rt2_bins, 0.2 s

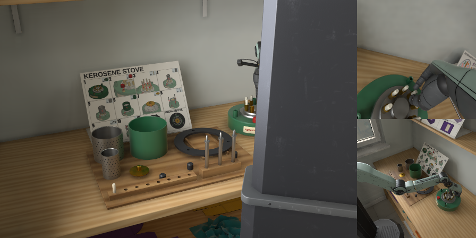R 820 145 124, 0 0 -100, 100 0 0, 7, tips 19 38 149, 21 75 151, 8 53 86, -13 49 78. Base. Camera -787 89 721, 88 23 -41, 24 -97 -2

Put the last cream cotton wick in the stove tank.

0 126 129 143 128 128 130 241 128 128 128 128 128 128 128 127 129 128 128 128 128 128 128
